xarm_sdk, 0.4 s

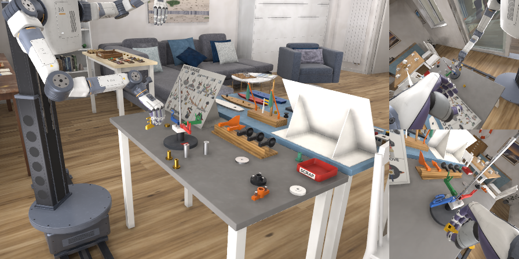R 573 -65 96, 2 7 -100, 97 -25 0, 10, tips 16 32 124, 21 59 125, 4 55 125, -13 53 122, -28 54 109. L 422 400 513, -13 -5 -99, -38 93 0, 28, tips 15 -25 124, 21 -69 125, 4 -69 125, -13 -69 122, -28 -71 109. Base. Camera 1052 -1405 598, -21 91 -36, 98 22 0
right.set_servo_cartesian([573.0, -65.3, 95.5, 179.7, -4.2, 75.4])
right.set_gripper_position(86)
right.move_thumb(15.9, 32.2, 124.1)
right.move_index(20.6, 59.0, 125.4)
right.move_middle(4.1, 54.9, 125.4)
right.move_ring(-12.6, 53.1, 121.7)
right.move_little(-27.8, 54.2, 109.4)
left.set_servo_cartesian([421.6, 399.8, 513.2, 179.9, -7.9, -157.8])
left.set_gripper_position(251)
left.move_thumb(14.6, -25.3, 124.5)
left.move_index(20.8, -68.6, 125.4)
left.move_middle(4.1, -68.6, 125.3)
left.move_ring(-12.7, -69.1, 122.0)
left.move_little(-28.0, -71.2, 108.8)
base.move(0.0, 0.0, 0.0)

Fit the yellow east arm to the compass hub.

right.set_servo_cartesian([622.3, -79.4, 126.1, 178.8, -4.0, 59.7])
right.set_gripper_position(0)
right.move_thumb(14.1, 45.2, 120.1)
right.move_index(20.6, 52.0, 122.9)
right.move_middle(4.4, 50.3, 123.4)
right.move_ring(-12.3, 51.8, 121.3)
left.set_servo_cartesian([421.4, 399.6, 513.1, 179.9, -8.0, -157.8])
left.set_gripper_position(250)
left.move_thumb(14.5, -24.5, 124.5)
left.move_index(20.8, -68.4, 125.4)
left.move_little(-27.9, -71.2, 108.8)
base.move(0.2, -0.1, 0.0)
